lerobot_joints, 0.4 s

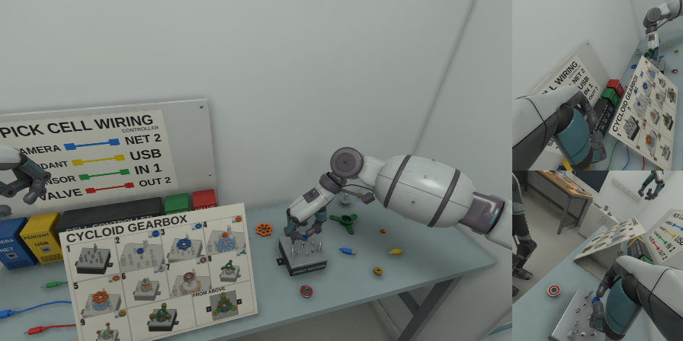R joints 33 69 -29 106 102 -70 -61, 533 -377 979, 1 1 -100, 17 99 1, 3, tips 24 40 134, 27 71 136, 9 56 78. L joints 109 63 -90 111 97 -59 -2, 643 217 1228, 0 0 -100, -65 76 0, 8, tips 24 -38 133, 26 -79 136, 9 -54 93. Torso joints 553. Base. Camera 129 -38 1553, 75 -35 -56, -42 -91 0
{"right_j1.pos": 32.9, "right_j2.pos": 69.0, "right_j3.pos": -28.6, "right_j4.pos": 105.9, "right_j5.pos": 102.1, "right_j6.pos": -70.3, "right_j7.pos": -61.1, "right_grip.pos": 2, "right_thumb_x.pos": 24.3, "right_thumb_y.pos": 40.1, "right_thumb_z.pos": 133.8, "right_index_x.pos": 26.9, "right_index_y.pos": 70.8, "right_index_z.pos": 136.5, "right_middle_x.pos": 8.9, "right_middle_y.pos": 55.6, "right_middle_z.pos": 78.4, "left_j1.pos": 108.9, "left_j2.pos": 62.9, "left_j3.pos": -90.1, "left_j4.pos": 110.6, "left_j5.pos": 97.4, "left_j6.pos": -58.7, "left_j7.pos": -1.9, "left_grip.pos": 7, "left_thumb_x.pos": 23.8, "left_thumb_y.pos": -37.7, "left_thumb_z.pos": 132.9, "left_index_x.pos": 26.1, "left_index_y.pos": -78.7, "left_index_z.pos": 135.8, "left_middle_x.pos": 8.5, "left_middle_y.pos": -54.0, "left_middle_z.pos": 92.6, "t1.pos": 553.4, "forward.pos": 0.0, "left.pos": 0.0, "turn_left.pos": 0.0}

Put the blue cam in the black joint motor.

{"right_j1.pos": 36.8, "right_j2.pos": 64.2, "right_j3.pos": -31.0, "right_j4.pos": 99.1, "right_j5.pos": 102.3, "right_j6.pos": -80.0, "right_j7.pos": -74.3, "right_grip.pos": 0, "right_thumb_x.pos": 25.4, "right_thumb_y.pos": 51.1, "right_thumb_z.pos": 128.8, "right_index_x.pos": 29.0, "right_index_y.pos": 60.2, "right_index_z.pos": 130.8, "right_middle_x.pos": 8.8, "right_middle_y.pos": 55.6, "right_middle_z.pos": 78.3, "left_j1.pos": 108.9, "left_j2.pos": 63.0, "left_j3.pos": -90.0, "left_j4.pos": 110.7, "left_j5.pos": 97.5, "left_j6.pos": -58.7, "left_j7.pos": -1.8, "left_grip.pos": 7, "left_thumb_x.pos": 23.8, "left_thumb_y.pos": -37.9, "left_thumb_z.pos": 132.8, "left_index_x.pos": 26.1, "left_index_y.pos": -78.3, "left_index_z.pos": 135.7, "left_middle_x.pos": 8.5, "left_middle_y.pos": -54.6, "left_middle_z.pos": 92.3, "t1.pos": 553.4, "forward.pos": 0.0, "left.pos": 0.0, "turn_left.pos": 0.0}
